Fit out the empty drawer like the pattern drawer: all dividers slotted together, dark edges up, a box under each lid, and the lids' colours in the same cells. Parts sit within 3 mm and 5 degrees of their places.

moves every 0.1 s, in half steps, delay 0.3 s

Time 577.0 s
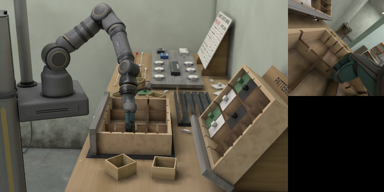C520 R490644566504600493493494400004t512530605i517546606m504547605e459558656

Rt501497500m500504500
hold
hold
hold
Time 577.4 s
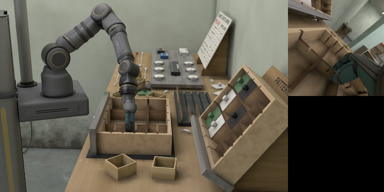C520 R490645566504600493493494400014t512526605i517552605m503553605e459558656

R502486500
R502468500
R500448500
R501436504
R510430519500492500500
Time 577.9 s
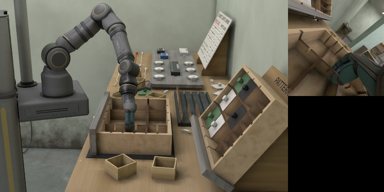C520 R490644566504600493493494400016t513525605i517554605m504554605e459558656

R521434535500484502500
R531454555500474502500
R537478568500468502500
R541496578500462502500
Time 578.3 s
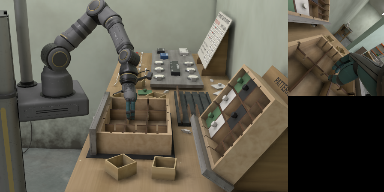C520 R491633567504600493496494400016t513525605i517554605m504554605e454554658

R543502579500462502500
R542502582500462502500
R542502582500462502500
R542500582502460502500
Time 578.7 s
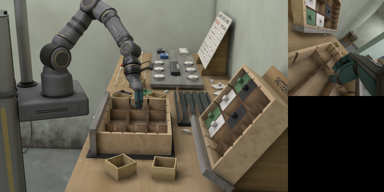C520 R497629579504600494515494401016t513525605i517554605m504554605e447549663

R544500581503460504500
R544500583502462502500
R544500581500462502500
R542500582500462502500
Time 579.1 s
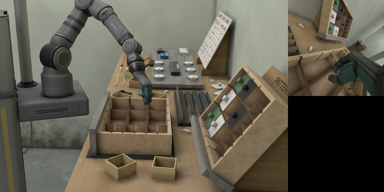C520 R504629593504600495537494407016t513525605i517554605m504554605e441547666

R543500579500460502500
R543498579502460502500
R543498579502462502500
R544500581502462502500
